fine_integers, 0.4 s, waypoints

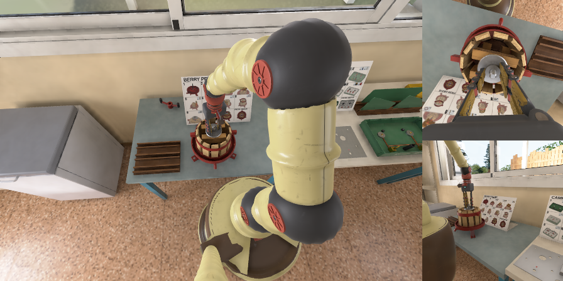R 455 -21 982, 0 0 -100, 6 100 0, 36. Base. Camera 35 167 1707, 44 -18 -88, -38 -93 0
45541,-2095,98204,885,31374,5,3614,0,0,0

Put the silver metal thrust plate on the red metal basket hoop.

45514,-2085,98162,886,31370,-8,4831,1,-13,-1
